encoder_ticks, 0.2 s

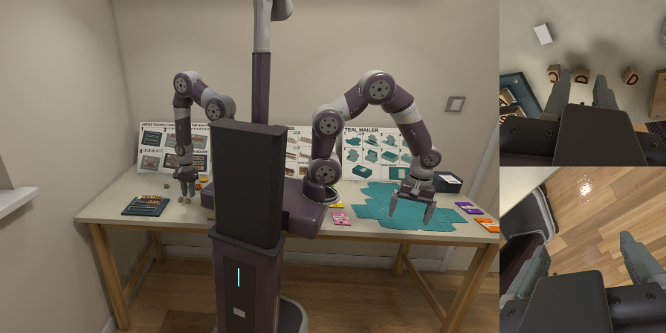R joints 74 -3 40 108 0 36 -75, 141 -477 147, 0 0 -100, 0 -100 0, 94. L joints 91 9 38 129 0 3 -90, 57 405 51, 0 0 -100, 2 -100 0, 32. Torso joints 681. Base. Camera -788 -321 674, 82 40 -41, 44 -90 1
2896,2011,2500,3273,2053,2458,1196,94,3079,2153,2483,3517,2053,2086,1022,32,681,0,0,2048

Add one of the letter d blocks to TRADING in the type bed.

2895,2011,2500,3273,2053,2458,1196,94,3077,2154,2484,3517,2052,2085,1025,32,681,0,0,2048
